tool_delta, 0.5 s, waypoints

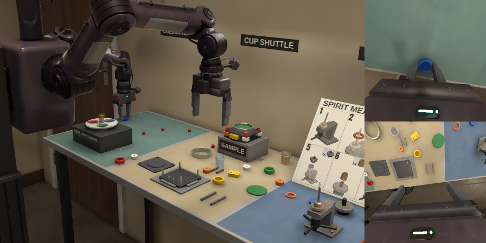R 84 365 1172, 0 100 0, 67 0 -75, 110. L -275 607 1935, 0 100 0, -63 0 -78, 36. Base. Camera 1485, 0 31 95, 100 -1 0

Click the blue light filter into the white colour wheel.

R500500500500500500500 L500500466500500500490 B500500500
